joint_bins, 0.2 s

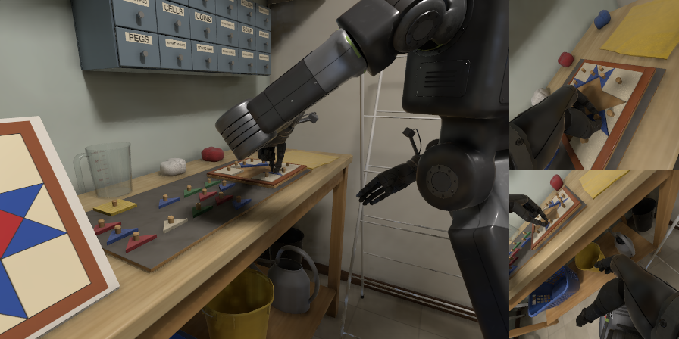R joints -16 26 -28 118 43 -46 57, 255 -8 -9, -21 87 -45, 91 0 -42, 96, tips 15 -12 123, 21 106 124, 4 106 125, -13 107 122, -28 104 102. L joints 36 44 -53 108 23 -74 58, 478 211 44, 0 0 -100, -100 -8 0, 2, tips 15 -35 124, 16 -59 126, 7 -44 68, -10 -41 61, -22 -40 55. Torso joints 396. Base. Camera -390 665 305, 88 -39 -26, -41 -91 -1

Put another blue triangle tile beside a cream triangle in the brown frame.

128 128 128 128 128 128 128 255 128 128 128 128 128 128 128 128 128 128 128 128 128 128 128 128 128 128 128 128 128 128 11 128 129 128 128 126 128 128 128 128 128 128 128 128 128 128 128 128 128 128
